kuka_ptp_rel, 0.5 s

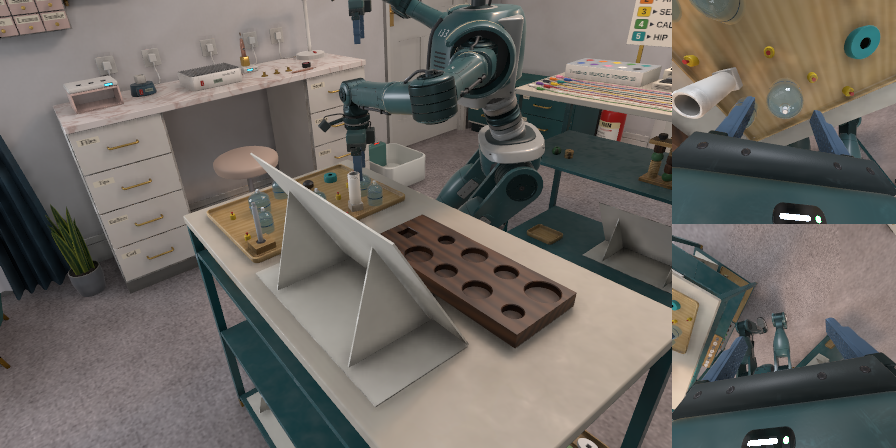R joints 113 51 -77 105 -66 115 -120, 389 -235 337, 0 0 -100, 0 -100 0, 110. L joints 90 73 -99 128 -95 83 -123, 343 285 74, -1 0 -100, 3 -100 0, 78. Torso joints 330. Base. Camera 185 1397 558, 18 -85 -50, -98 -16 -9

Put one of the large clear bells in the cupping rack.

R: PTP_REL {A1 0.01, A2 0.04, A3 0.02, A4 0.05, A5 0.02, A6 0.00, A7 0.02}
L: PTP_REL {A1 -4.37, A2 -0.83, A3 -2.19, A4 -1.22, A5 -4.88, A6 -4.33, A7 0.47}
